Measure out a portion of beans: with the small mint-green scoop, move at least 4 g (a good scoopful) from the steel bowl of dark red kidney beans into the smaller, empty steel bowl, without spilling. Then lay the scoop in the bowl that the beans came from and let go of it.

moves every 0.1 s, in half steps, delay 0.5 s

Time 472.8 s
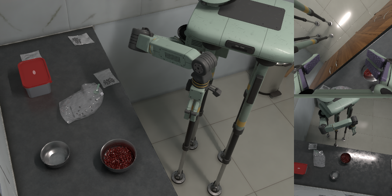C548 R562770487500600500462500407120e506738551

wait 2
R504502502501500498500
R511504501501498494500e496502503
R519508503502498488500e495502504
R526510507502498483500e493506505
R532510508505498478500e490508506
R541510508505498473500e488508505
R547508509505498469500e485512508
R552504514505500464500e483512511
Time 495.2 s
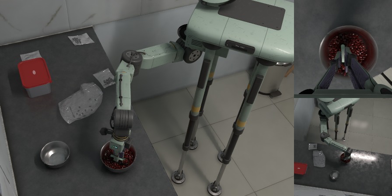C548 R485811454487599493537512592008e494764547

R499484502487502516500
R499490502493500510500e494500511
R500496500497500505500e495506504
hold
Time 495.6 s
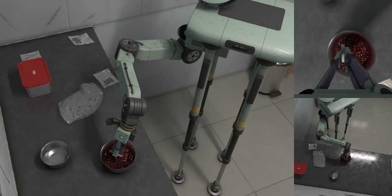C548 R485804455468592477533534588008e490758558

hold
hold
hold
hold
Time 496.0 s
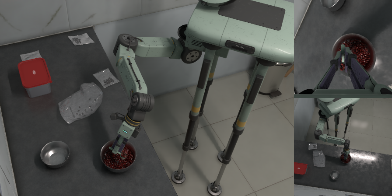C548 R484801455460587471530543585008e489757561

hold
R492498503501498498500
R479498505504498497500
R459500505506498497500
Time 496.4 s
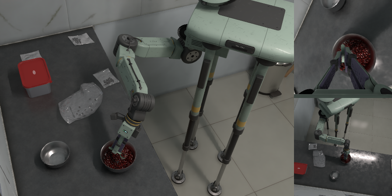C548 R485801455459587471530543585008e489757561

R443502506510496494500
R429504510511494492500
R421504513511492492500e496510503
R417504511509492496500e498508499
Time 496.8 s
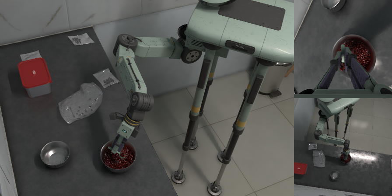C548 R482801456461587472529541586008e489757561

R418504509505494498500e498510495
R417504508504494502500e498512495
R417504508501492503500e497512492
R419502507501492503500e501510489
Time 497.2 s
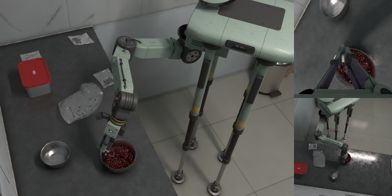C548 R467801458467592477527533590008e488760561

R419500505501494503500e507510479
R421500504501496503500e511512474
R420500506500496504500e513510471
R423498505496496507500
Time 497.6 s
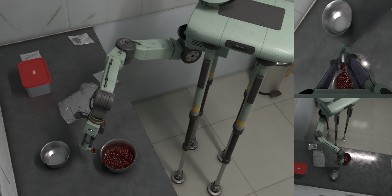C548 R449802460469593479523529593008e488763560

R433496503494498511500
R445494501491500518500
R460494499488502523500
R473494499485502528500
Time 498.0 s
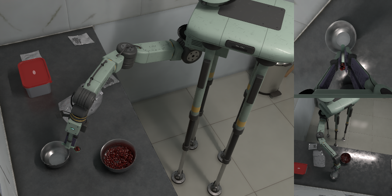C548 R431802462469592478518529594008e490765554

R486492497482502531500
R495492497481502533500e474488567
R497494496483502532500
R499494497483502532500
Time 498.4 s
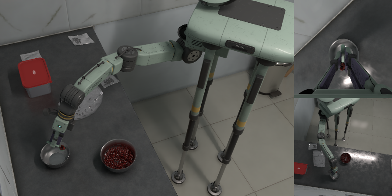C548 R419802462459587473514536592008e489767555

R499494497483502532500
R500494500485502528500
R501494498487500525500
R500498500491500518500
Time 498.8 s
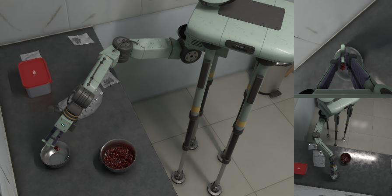C548 R416800461439570463505550586008e483765569

R501500498494500511500
R500500500497500505500
hold
hold
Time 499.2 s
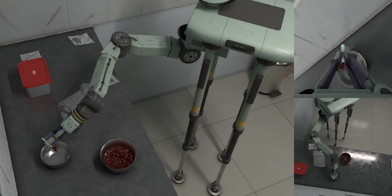C548 R416799461425550457494559580008e481765576

hold
hold
hold
hold
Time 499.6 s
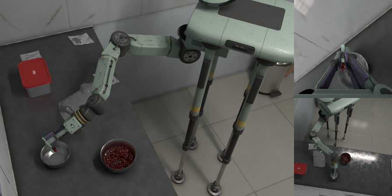C548 R417799461422545456491561578008e481766577

hold
hold
hold
hold
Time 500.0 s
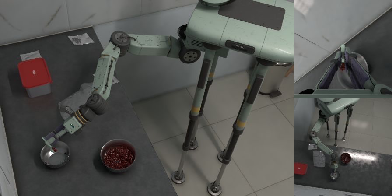C548 R417799461422545456491561578008e481766577

hold
R500498500498502504500
R500498500497502510500
R499500502494502515500
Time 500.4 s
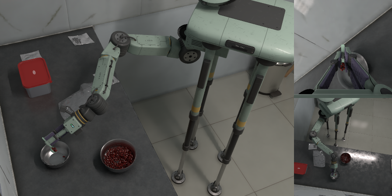C548 R417799461422545456491561579008e481766577

R500498504491504522500
R501498503489504530500
R504498502487504534500
R505498503482502534500e495528502
